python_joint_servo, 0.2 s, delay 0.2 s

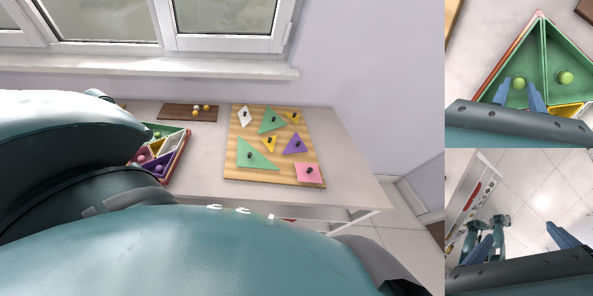R joints 48 91 -18 125 -71 114 -142, 287 -385 310, 0 0 -100, 0 -100 0, 110. L joints 78 120 -108 108 -102 54 -134, 187 609 47, 10 14 -98, 80 -60 0, 35. Torso joints 341. Base. Head 40 50. Camera 88 50 524, 49 41 -77, 64 -77 0
right.servo_j([0.841, 1.590, -0.313, 2.181, -1.238, 1.989, -2.471])
right.gripper.move(0.110)
left.servo_j([1.364, 2.094, -1.889, 1.892, -1.779, 0.940, -2.341])
left.gripper.move(0.035)
torso.move(0.341)
base.move(0.000, 0.000, 0.000)
head.move(0.697, 0.872)

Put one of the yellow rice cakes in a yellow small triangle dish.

right.servo_j([0.841, 1.588, -0.312, 2.180, -1.238, 1.990, -2.470])
left.servo_j([1.349, 2.061, -1.776, 1.894, -1.731, 1.045, -2.346])
